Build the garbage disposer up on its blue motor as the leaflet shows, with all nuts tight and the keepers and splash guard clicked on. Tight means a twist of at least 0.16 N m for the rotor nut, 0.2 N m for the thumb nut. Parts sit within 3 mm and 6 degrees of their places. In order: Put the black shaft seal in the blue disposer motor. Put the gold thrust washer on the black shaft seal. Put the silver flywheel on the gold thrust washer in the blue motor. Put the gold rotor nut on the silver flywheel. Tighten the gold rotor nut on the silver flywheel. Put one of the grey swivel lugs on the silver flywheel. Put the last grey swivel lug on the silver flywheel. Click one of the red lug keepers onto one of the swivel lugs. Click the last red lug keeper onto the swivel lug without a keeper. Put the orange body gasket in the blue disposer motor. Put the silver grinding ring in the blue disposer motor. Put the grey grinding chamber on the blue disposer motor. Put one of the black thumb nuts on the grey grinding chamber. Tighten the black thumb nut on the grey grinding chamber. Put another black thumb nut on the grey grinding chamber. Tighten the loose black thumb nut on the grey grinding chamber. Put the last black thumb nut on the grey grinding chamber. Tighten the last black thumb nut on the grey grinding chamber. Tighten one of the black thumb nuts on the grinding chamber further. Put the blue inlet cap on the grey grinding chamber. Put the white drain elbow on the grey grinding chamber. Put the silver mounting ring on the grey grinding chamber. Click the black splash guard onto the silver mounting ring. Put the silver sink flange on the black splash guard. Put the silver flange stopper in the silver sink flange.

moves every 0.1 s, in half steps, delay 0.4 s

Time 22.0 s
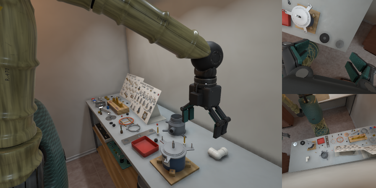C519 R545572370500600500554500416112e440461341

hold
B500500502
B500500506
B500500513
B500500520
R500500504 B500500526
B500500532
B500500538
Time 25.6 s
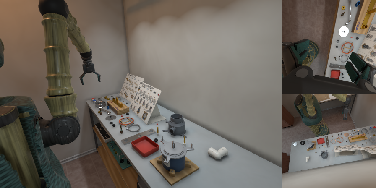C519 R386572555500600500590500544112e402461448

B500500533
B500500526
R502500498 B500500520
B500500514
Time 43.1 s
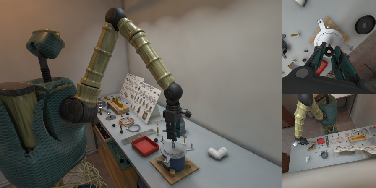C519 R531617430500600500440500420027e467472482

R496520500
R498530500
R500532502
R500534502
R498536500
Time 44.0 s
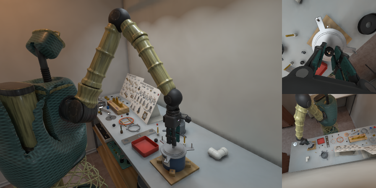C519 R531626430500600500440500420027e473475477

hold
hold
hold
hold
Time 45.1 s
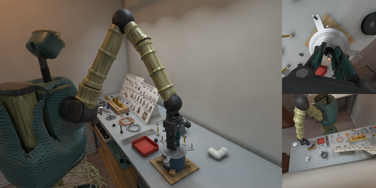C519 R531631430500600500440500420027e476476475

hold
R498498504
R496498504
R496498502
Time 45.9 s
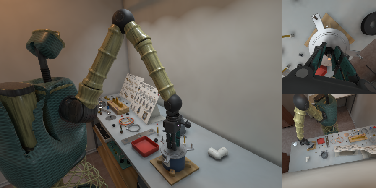C519 R531631430500600500440500420027e476476475

hold
R500500502
hold
hold
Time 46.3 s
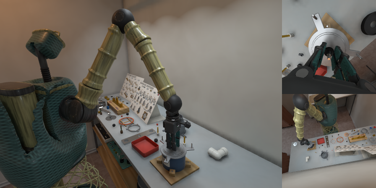C519 R530631429500600500440500420027e476476474

hold
hold
hold
R498500500500502500514
hold
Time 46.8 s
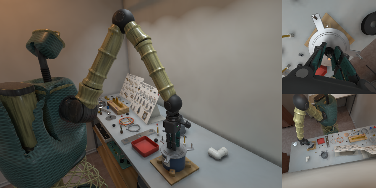C519 R531631429500600500440500420027e476476475

R500498500500500500500
R500498500
hold
hold
R498480500
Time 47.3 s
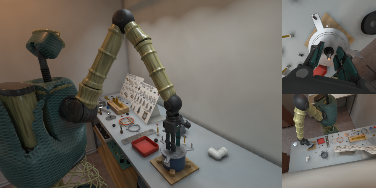C519 R531631429500600500440500420041e476476475

R498456502
R495432512
R489420527
R479438557e429486571
R466466586500502500500e430494581
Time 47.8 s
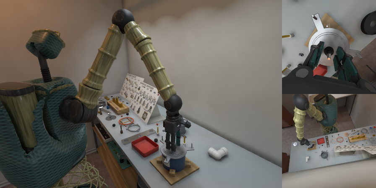C519 R531629429500600500440500420041e473474477

R461492600
R457506602500502502500
R455512602502502502500
R455512604502502500500
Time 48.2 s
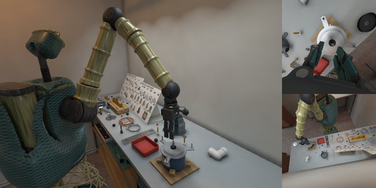C519 R527615438500600500440500420041e457471492

R457508602502502500500e435512563
R459506602
R459508604502502502500
R461510604
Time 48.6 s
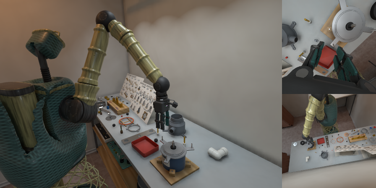C519 R518616461500600499438500421041e444472506

R461510606502502500500
R459508606502502500500e439502515
R461510604502502500500e457480478
R463510602e474474461
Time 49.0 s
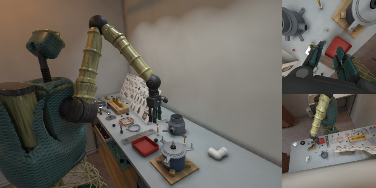C519 R509617483500600499437499422041e428477521

R463510606502502502500e482476459
R459506608502504502500e484480467
R457504606e483488481
R457506606504502500500e493488482
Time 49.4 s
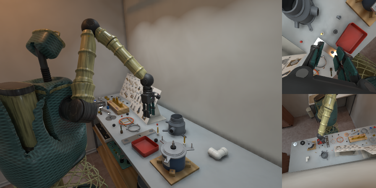C519 R500620506501600499436499423041e417475521

R459508606e499494488
R461508606e502498496
R461510606502502502500e508502504
R461510606e520500501
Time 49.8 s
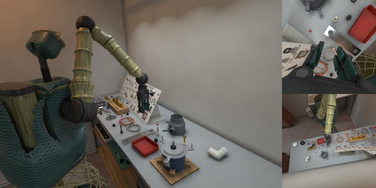C519 R492621528500600499434499425041e412473518

R459510606502502500500e518504507
R457510608504502500500e519508511
R457508610504502500500e523510513
R459506608502502502500e525512519
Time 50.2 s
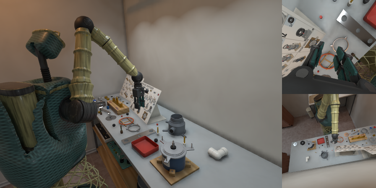C519 R483623551500600499433499425041e412474519

R461508606502504502500e531514521
R459508606e529518525
R459510606e525522531
R459510606502502500500e526526533
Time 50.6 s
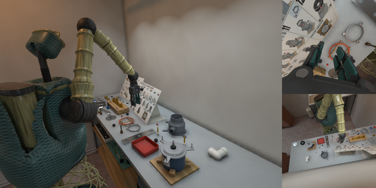C519 R474625574501600499432500426041e415477524

R459510606e526530537
R461510606502502502500e526532539
R461508604e514536541
R459508602504502500500e514538541
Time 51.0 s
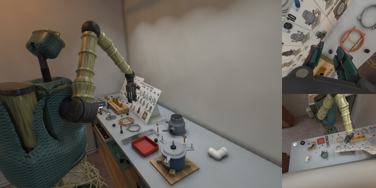C519 R465628597500600499431499428041e419482531

R459508604502502500500e524542541
R459510606502502500500e528548545
R461510604502502500500e528552545
R461508604e518554547
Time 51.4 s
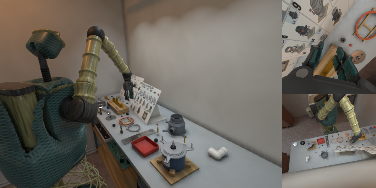C519 R457630620500600499430499429041e422491541

R461508602502502502500e518560549
R461512602502504502500e512568551
R463514602e514574551
R461516600e510580552
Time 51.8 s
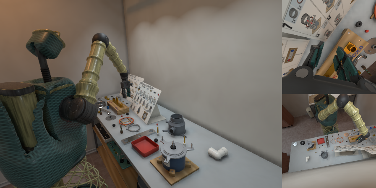C519 R449631640500600499429500430041e427499548

R462530594502502500500e512590551
R468550580e504594550
R480562551e498576538
R489562523e497552524
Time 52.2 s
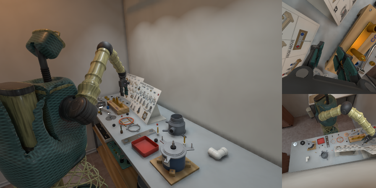C519 R439634665500600499427499431041e430519563

R494548506e501530512
R498532502
R500516502
hold
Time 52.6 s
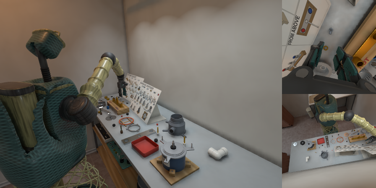C519 R434643679500600499427499432041e430534571

hold
hold
hold
R499522512
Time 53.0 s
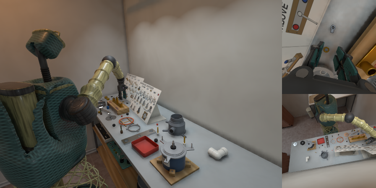C519 R433651680500600500427499432041e430539573

R497542524
R499544520
R500530508
R500516500
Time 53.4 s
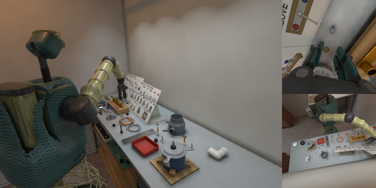C519 R433651680500600500427500432041e430541574

R500510500
hold
hold
R498498498500500500469
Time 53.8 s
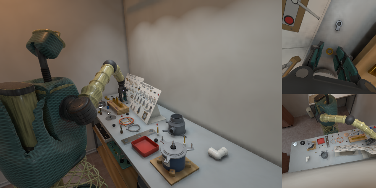C519 R433660683500600499427499432041e430548576

R498500498
hold
hold
hold
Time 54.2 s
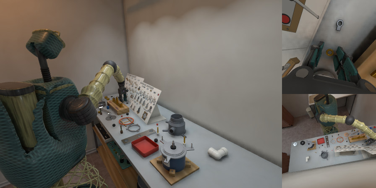C519 R433660683500600500427500432041e430548576

hold
hold
hold
R500500502
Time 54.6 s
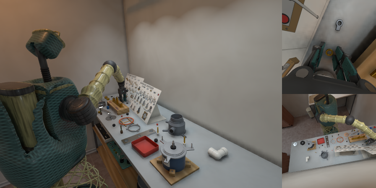C519 R433661683500600500427500432020e430548576

R500484500
R500466500
R500452500
R500456498
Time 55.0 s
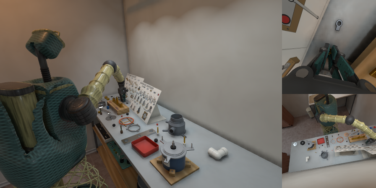C519 R433660683500600500427500432009e430548576

R500474498
hold
hold
hold
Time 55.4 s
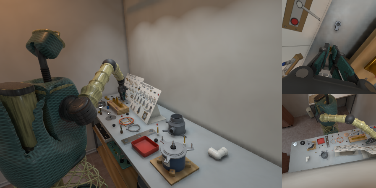C519 R433653683500600500427500432010e429543574

R498500500500500500530
hold
R500500500
hold
